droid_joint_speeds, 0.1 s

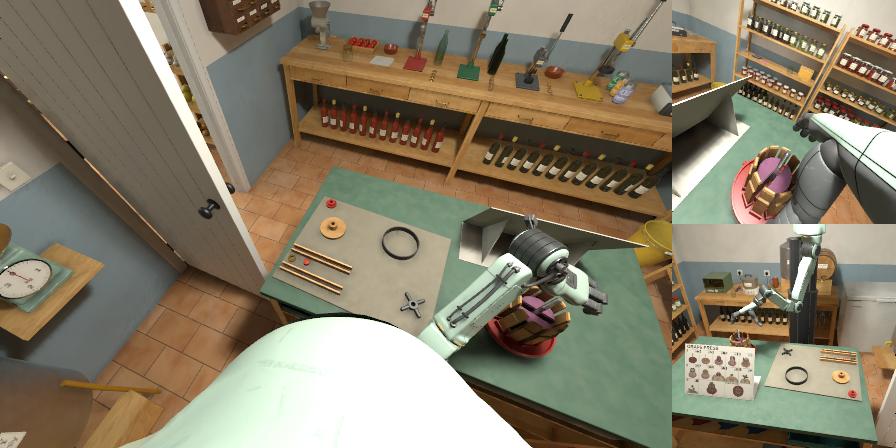R joints 52 21 111 -24 -97 50, 391 -512 261, 23 -11 -97, -32 -95 3, 115, tips 19 -41 127, 27 153 128, 5 153 129, -16 153 125. Torso joints 794. Base. Camera 103 1 895, 59 2 -80, 3 -100 0

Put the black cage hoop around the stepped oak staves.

[-0.30, -0.18, 0.10, 0.10, 0.11, -0.08, 0.00, 0.000, 0.006, 0.022, 0.000, -0.021, 0.022, 0.000, -0.023, 0.024, 0.001, -0.012, 0.011, 0.000, 0.000, 0.000, 0.00]
